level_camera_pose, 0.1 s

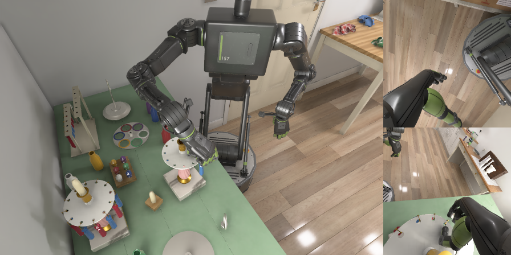R 25 665 471, -11 99 0, 95 10 -29, 15, tips 17 25 106, 17 66 108, 7 44 71, -10 40 62, -22 39 56. L 456 932 888, 17 62 76, -11 -76 64, 96, tips 15 12 123, 21 -106 124, 4 -106 125, -13 -107 122, -28 -104 102. Base. Camera 1630, -1 73 69, 100 1 0
R506666368489599500595510471015t500500500i500500500m500500500r500500500l500500500 L614733472517562576489424564096t500500500i500500500m500500500r500500500l500500500 B500500500

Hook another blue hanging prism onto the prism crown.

R506665368489599500595510471016t500499500i500501499m500500503r500500502l501499501
